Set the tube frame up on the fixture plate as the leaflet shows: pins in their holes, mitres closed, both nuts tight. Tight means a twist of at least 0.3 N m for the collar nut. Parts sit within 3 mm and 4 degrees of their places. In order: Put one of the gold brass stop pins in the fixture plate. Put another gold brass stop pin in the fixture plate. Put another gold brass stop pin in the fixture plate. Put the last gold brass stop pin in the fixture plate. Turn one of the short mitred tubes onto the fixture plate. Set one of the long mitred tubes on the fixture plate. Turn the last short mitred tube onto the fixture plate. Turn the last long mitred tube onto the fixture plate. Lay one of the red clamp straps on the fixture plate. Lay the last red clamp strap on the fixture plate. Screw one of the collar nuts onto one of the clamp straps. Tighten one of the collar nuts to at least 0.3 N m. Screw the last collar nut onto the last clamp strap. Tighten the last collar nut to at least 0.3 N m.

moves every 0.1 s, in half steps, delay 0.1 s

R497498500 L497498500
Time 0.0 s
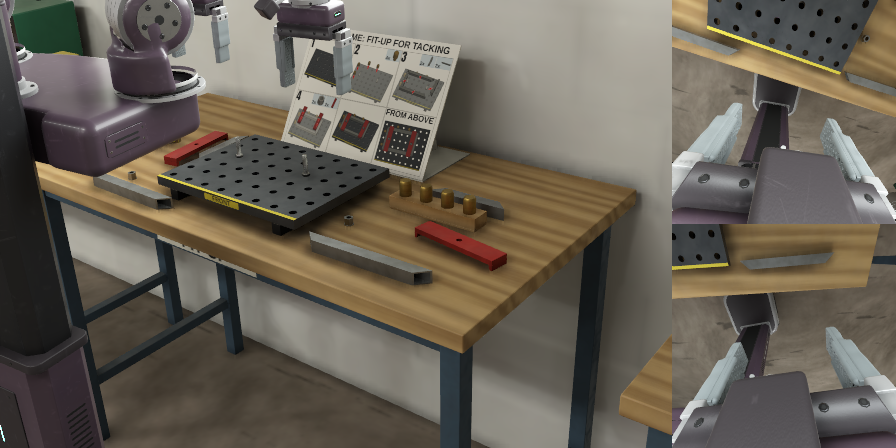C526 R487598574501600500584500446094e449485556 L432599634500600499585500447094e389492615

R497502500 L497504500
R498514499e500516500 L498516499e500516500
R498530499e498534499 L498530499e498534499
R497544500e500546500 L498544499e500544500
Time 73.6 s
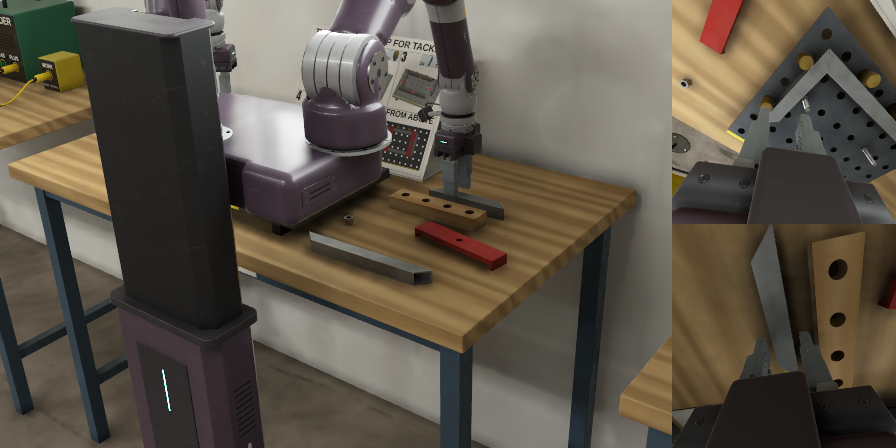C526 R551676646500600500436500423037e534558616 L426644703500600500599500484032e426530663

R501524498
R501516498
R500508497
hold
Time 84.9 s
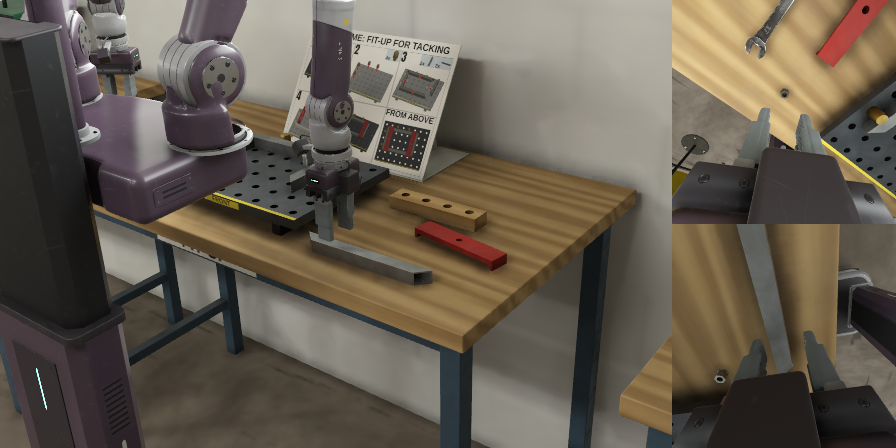C526 R491671594500600500438500422046e490544593 L372644708500600500599500484032e373530669

R526522489
R530532487
R527536488
R516536492
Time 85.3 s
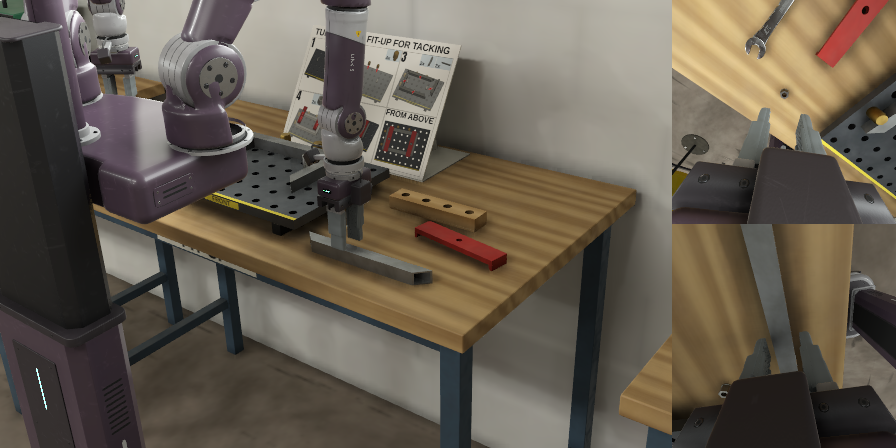C526 R496676592500600500438500422037e495549592 L372644708500600500599500484032e373530669

R505530496
R500518497
R498508499
hold
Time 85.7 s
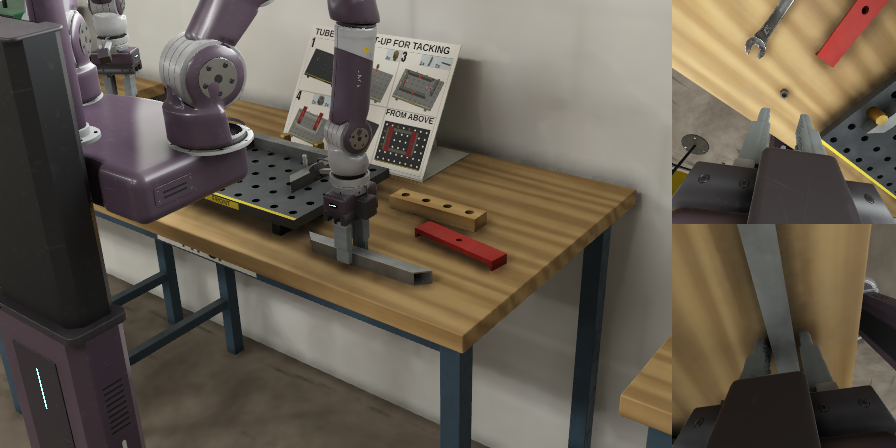C526 R498682592500600500438500422037e499555592 L372644708500600500599500484032e373530669

hold
hold
R500500497500500500463
hold
hold
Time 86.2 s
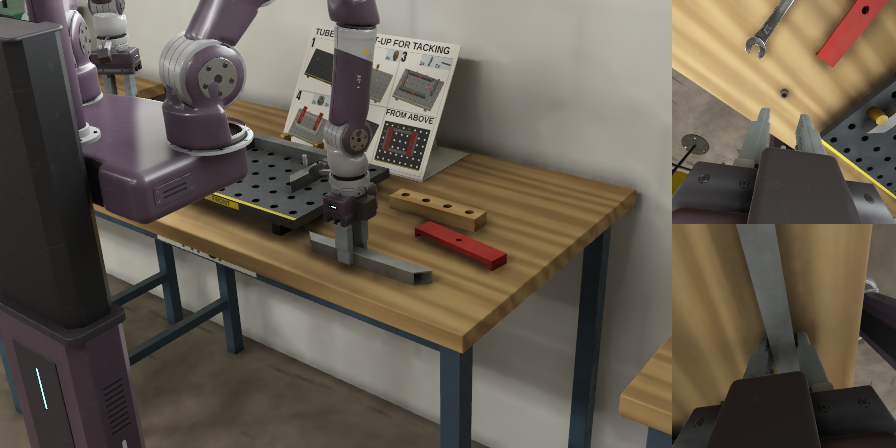C526 R498682592500600500438500422025e499556592 L372644708500600500599500484032e373530669

hold
hold
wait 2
R500478500
R500454500
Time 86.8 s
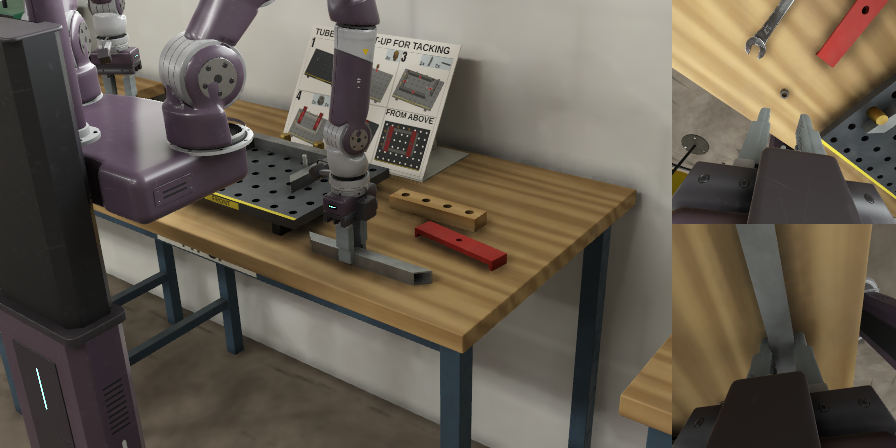C526 R498682592500600500437500422025e499556592 L372644708500600500599500484032e373530669

R500430500
R498414499500498500500e475420484 Le501500498
R500410497500484500500
R500416500500466500500
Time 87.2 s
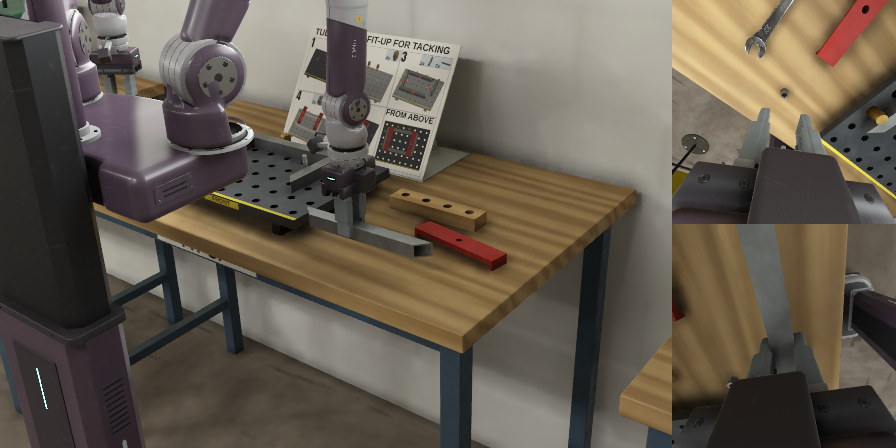C526 R498667592500600500439500421025e494543589 L372644708500600500599500484032e373530668

R494432511500448500500e452440484
R485446524500436500500
R470468540500430500500
R459486555500428500500
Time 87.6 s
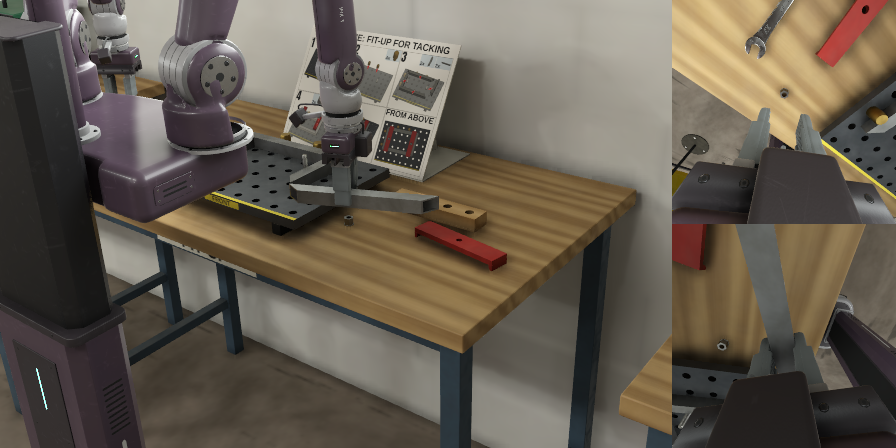C526 R496654595500600500475500403025e485530586 L373644708500600500599500484032e373530668

R453498563502426501500
R454498565502426501500
R454498565502428501500
R452498564502428501500
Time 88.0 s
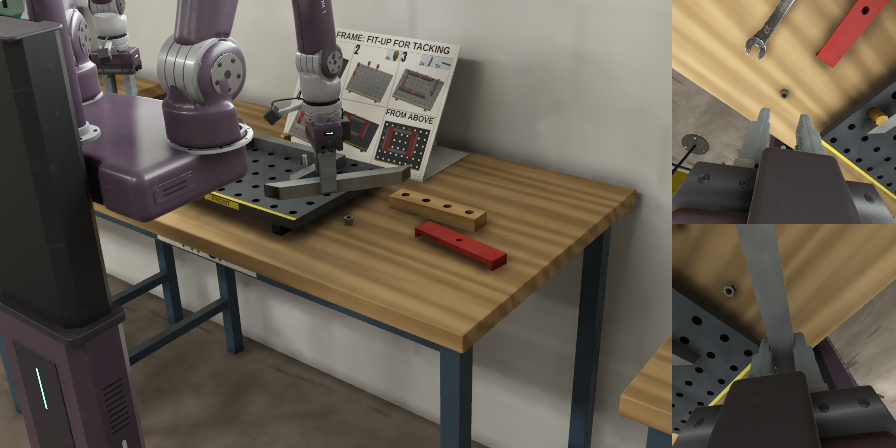C526 R486654609500600500528500404025e477529595 L373644708500600500599500484032e373530668

R451498563502428501500
R452498564503428500500
R454498565503428500500
R454498565502428501500
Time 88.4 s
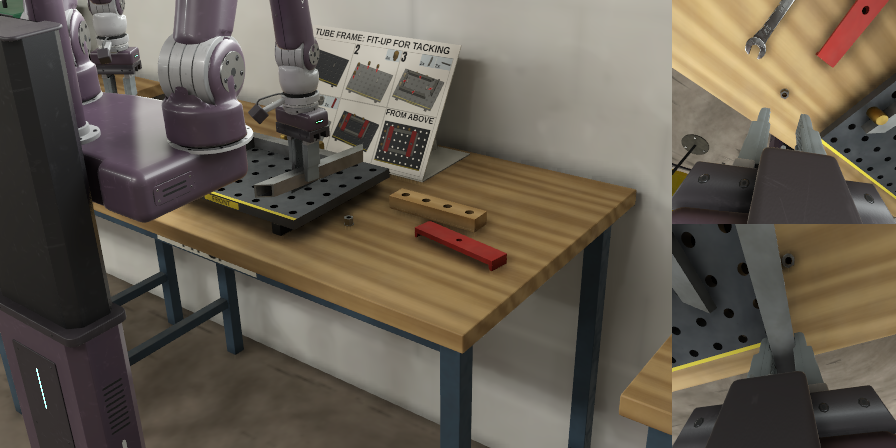C526 R476654622500600500573500432025e469530603 L372644708500600500599500484032e373530668

R454498565502428501500
R454498565502428501500
R454498565502428501500
R454498565503428502500
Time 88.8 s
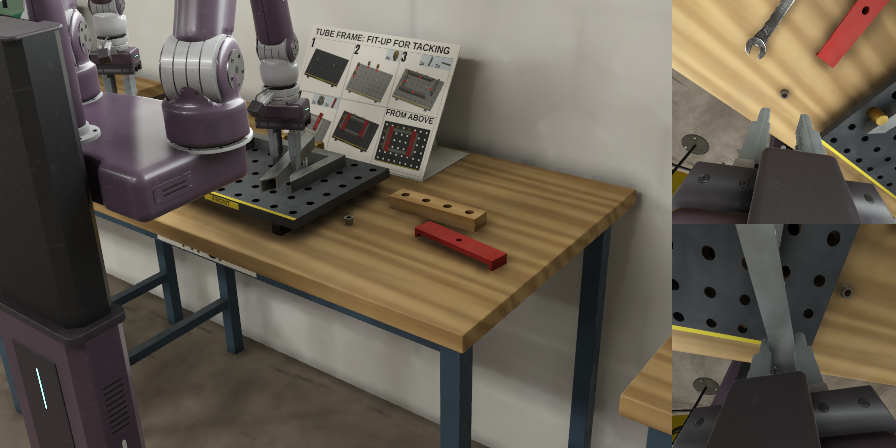C526 R466654636500600499598500478025e461533610 L372644708500600500599500484032e373530668

R454498565504428501500
R452498564504428501500
R452498564502428501500
R454498565502428501500
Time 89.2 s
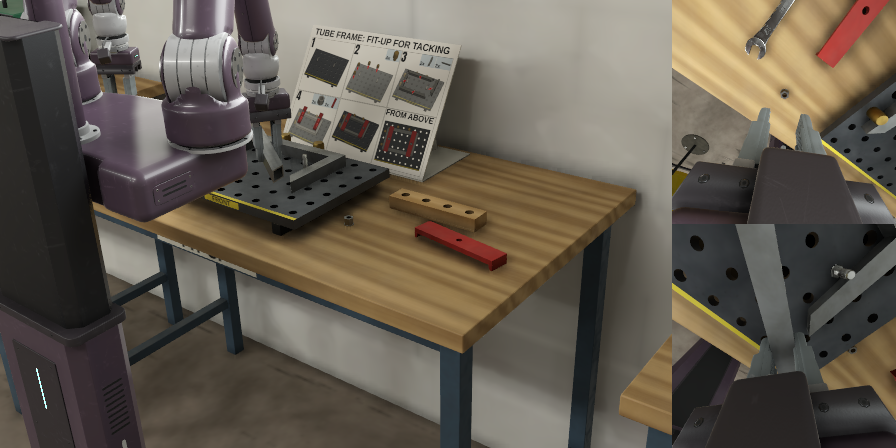C526 R456654650500600499595500531025e453536616 L372644708500600500599500484032e373530668

R456498562503432502500 L500498497
R461498556503438502500
R473504537503454502500
R487510518503472500500
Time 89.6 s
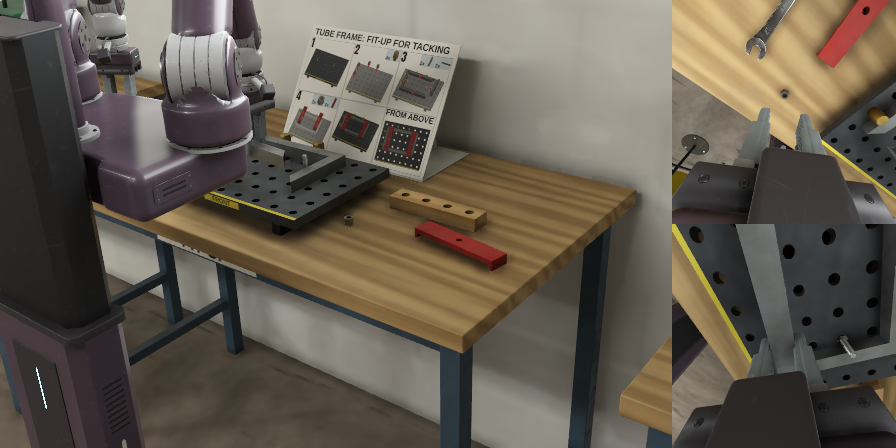C526 R448655663500600499570501572025e448541622 L372644708500600500599500484032e373530668

R495508504503488500500
R498500499502496501500
hold
hold
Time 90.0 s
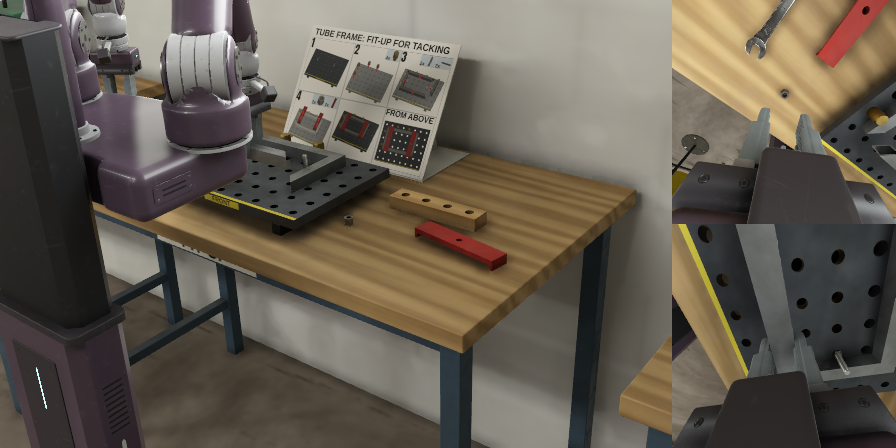C526 R447657664500600499563500577025e446544623 L372644708500600500599500484032e373530668

R500506500503500502500
R502518501
R501532498
R501538498503500500500
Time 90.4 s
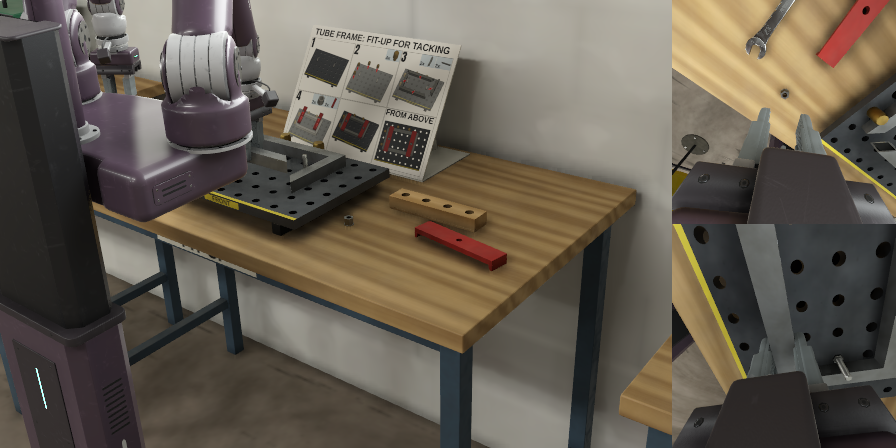C526 R447660664499600500563500577025e447545624 L372644708500600500599500484032e373530668

R501532498
R503522500
R503516500
R503512502
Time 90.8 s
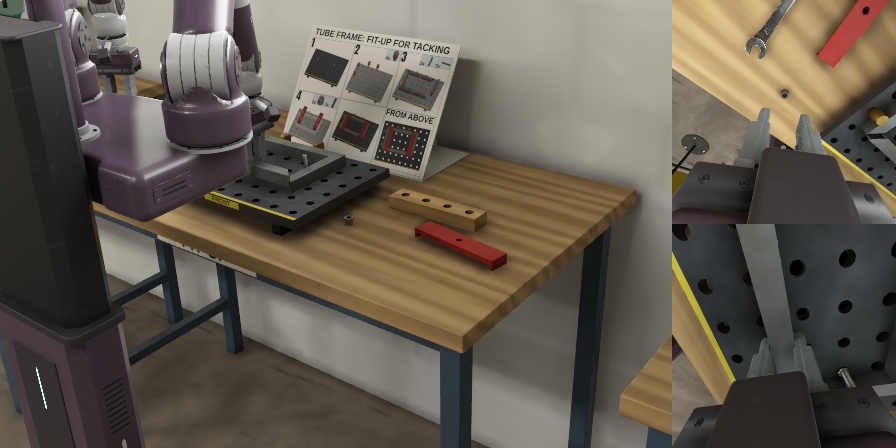C526 R447667665500600501563499577025e447551627 L372644708500600500599500484032e373530668

R502508501
R501504498
R500504497
R500504497
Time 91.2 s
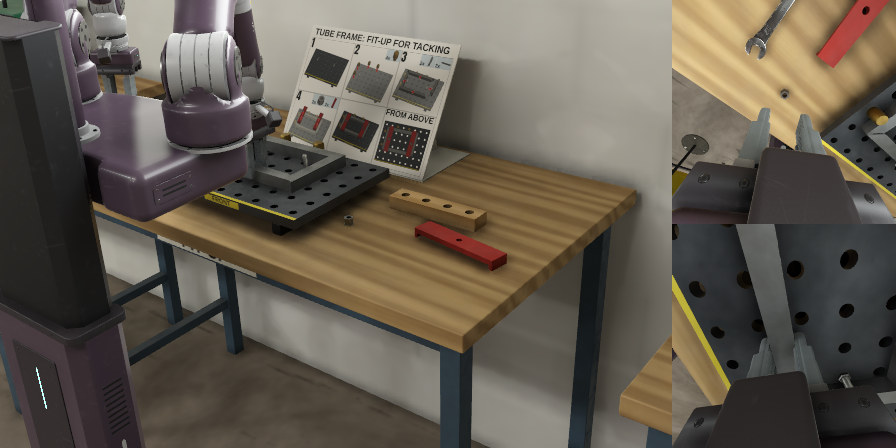C526 R448670665500600501563499577025e447554628 L372644708500600500599500484032e373530668

hold
hold
hold
R501500498502500501510
R501500498502500501508
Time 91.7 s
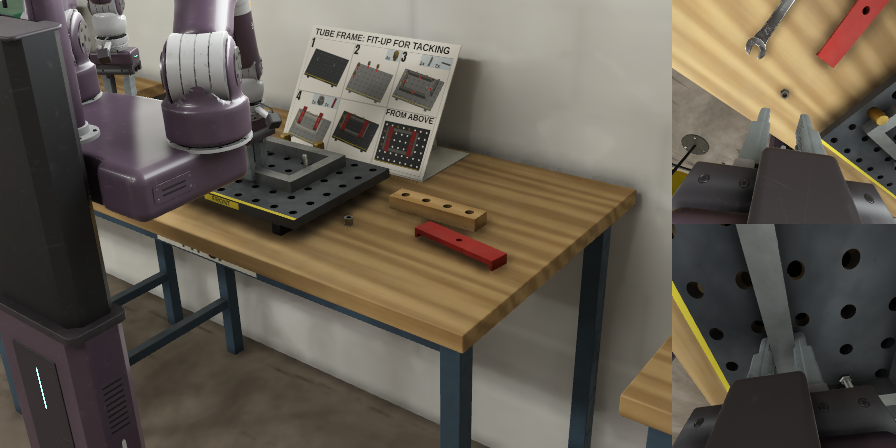C526 R448670665500600501563499577025e447554628 L372644708500600500599500484032e373530668

hold
hold
R500486497
R500468497
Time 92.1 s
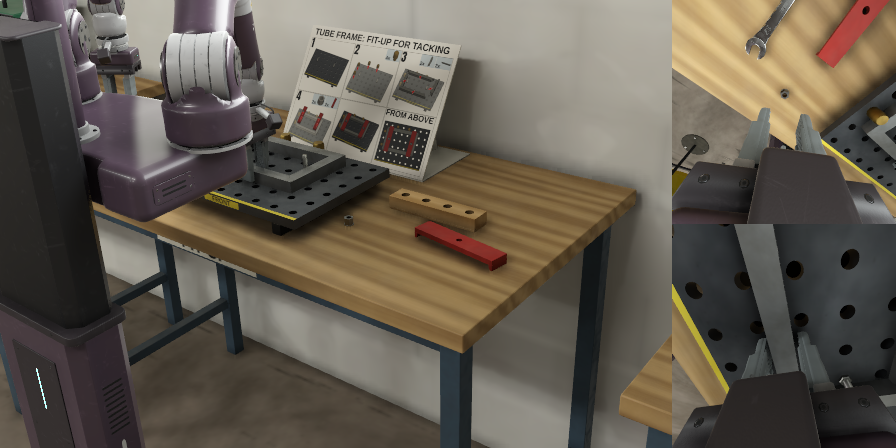C526 R448670666500600501564499577033e447555628 L372644708500600500599500484032e373530668

R505444494500502500500
R511422488
R536430472499504502500
R570462450499504502500
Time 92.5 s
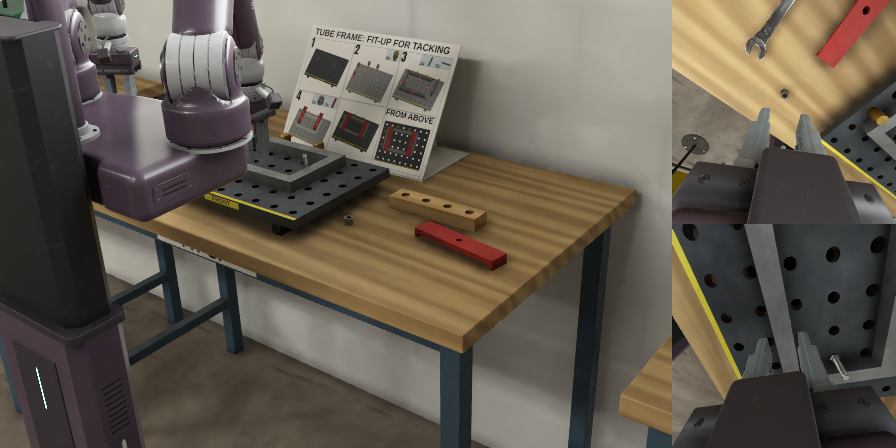C526 R449658664500600502564499577033e448546624 L372644708500600500599500484032e373530668

R595490436497504500529
R601500431498504499500
R601500428498506499500
R599500427
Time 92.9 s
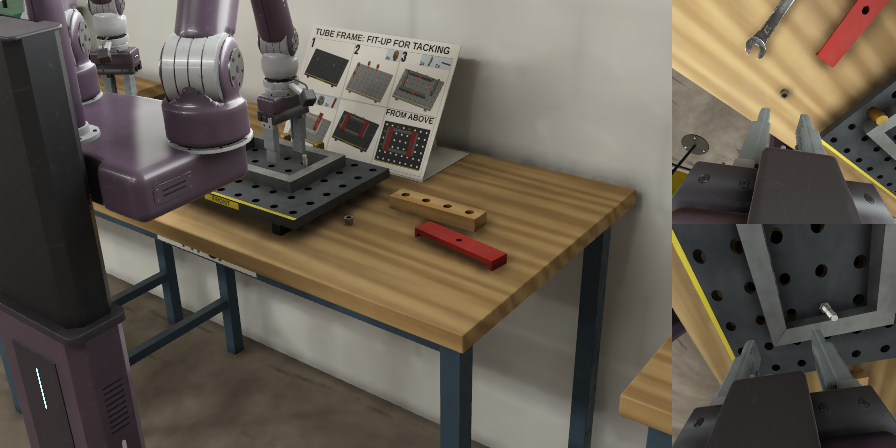C526 R469656651499600502567499574062e459539618 L372644708500600500599500484032e373530668

R599500427498504499500
R601500428498504499500
R603500429498506499500
R601500428
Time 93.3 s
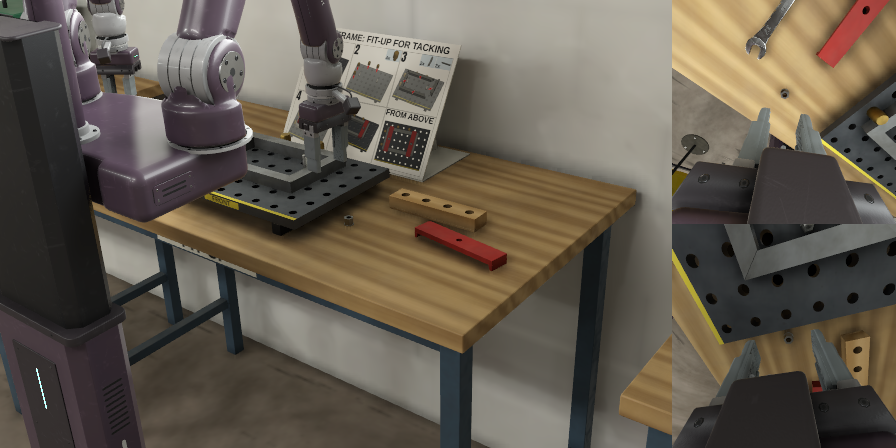C526 R490656637499600501569500572062e473537610 L372644708500600500599500484032e373530668

R601500428498504499500
R601502428498504499500
R601502428500506497500
R601502428500506497500
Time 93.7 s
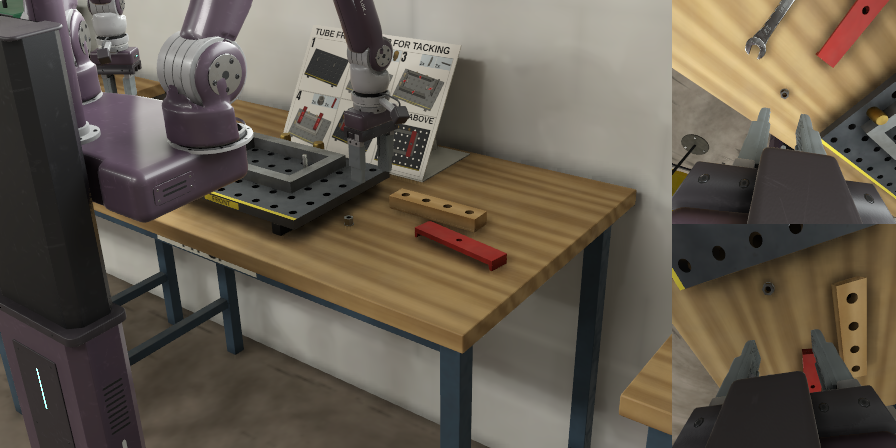C526 R511656623498600501571500570062e487538600 L372644708500600500599500484032e373530668

R603500429498504499500
R603500429498504499500
R600504430497504498500
R600508430498506496500
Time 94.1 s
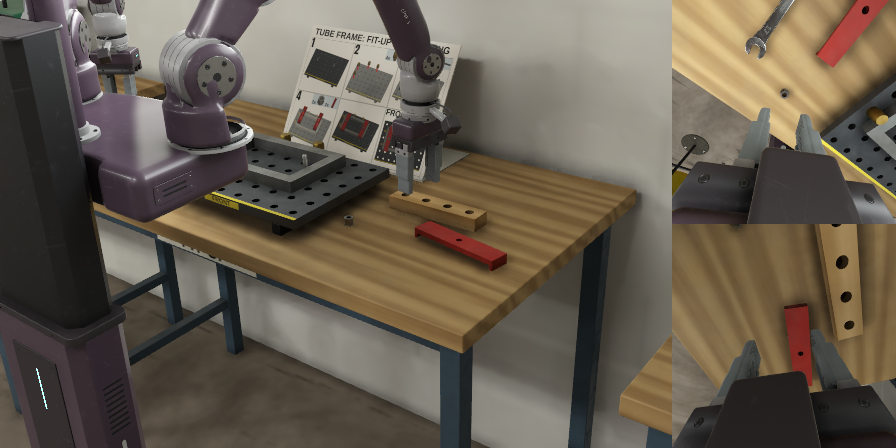C526 R532656608498600501574500567062e499541590 L372644708500600500599500484032e373530668

R580526443
R546556465498504499500
R518570483498504499500
R504558495
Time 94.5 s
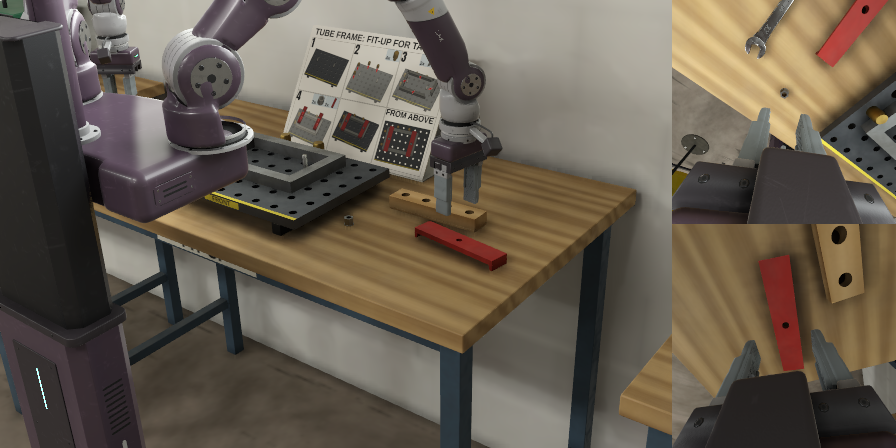C526 R546664598498600500576501565062e509549583 L373644708500600500599500484032e373530668

R498536499
hold
hold
hold
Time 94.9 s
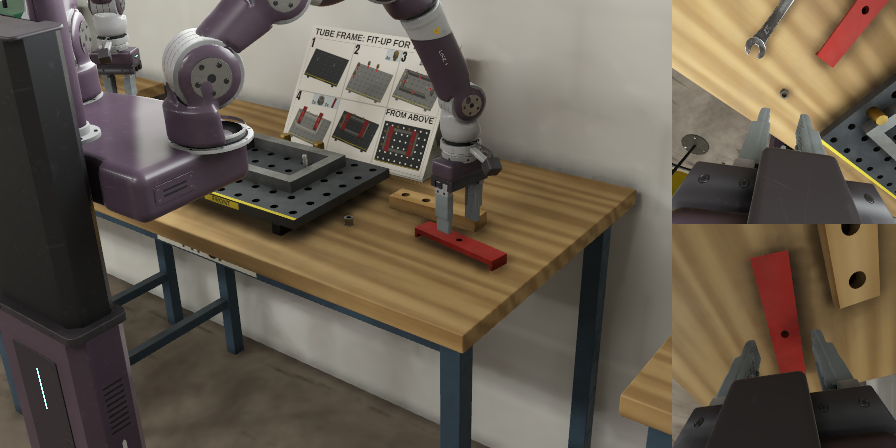C526 R546671598499600500576500564062e512556584 L372644708500600500599500484032e373530668

hold
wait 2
R498500499
hold
R497498500
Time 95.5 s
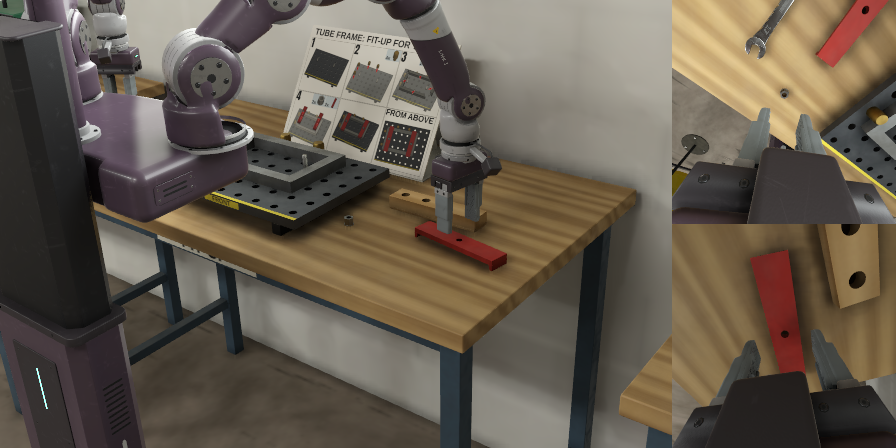C526 R546671598500600500576500564062e511556584 L372644708500600500599500484032e373530668

hold
hold
R502518497500500500491
R505538496
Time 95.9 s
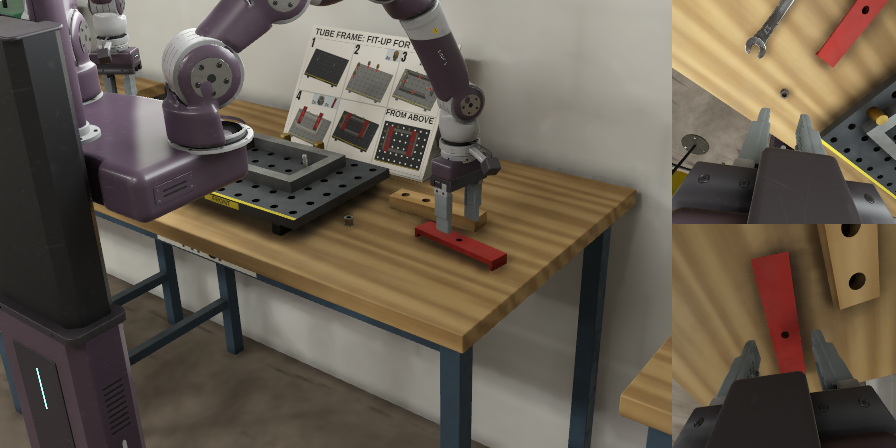C526 R546671599500600500576500564062e511556584 L372644708500600500599500484032e373530668

R502542497
R501534498
R500522497
R498510499
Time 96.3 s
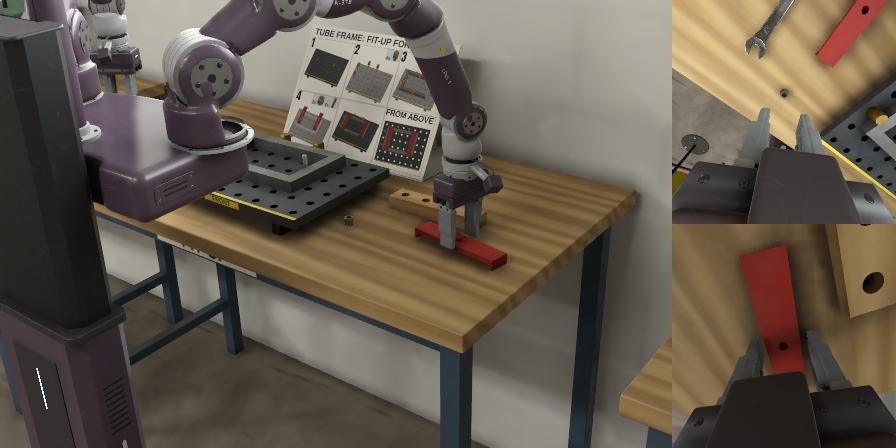C526 R547680598499600500576501564053e514563585 L373644708500600500599500484032e373530668

hold
hold
R500498497501500498460
R500498497501500498460
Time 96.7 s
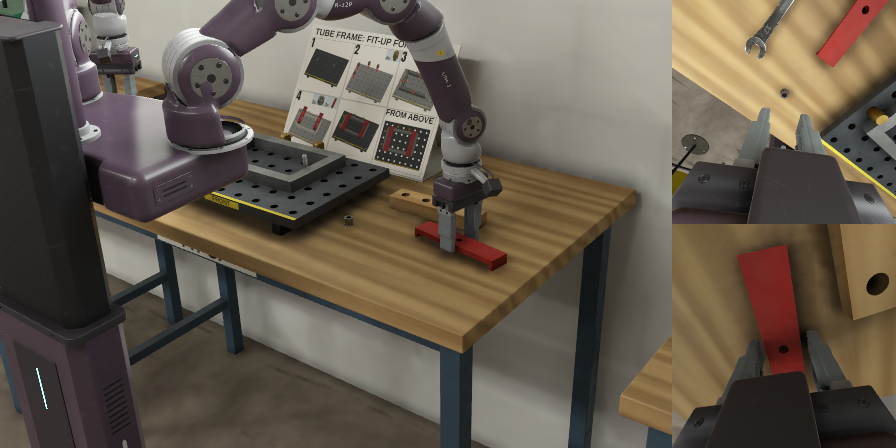C526 R547681598500600500576500564053e514564585 L372644708500600500599500484032e373530668

R498498499500500500460
R500498500500500500490
R500498500500500500490
R498498499500500500490
hold
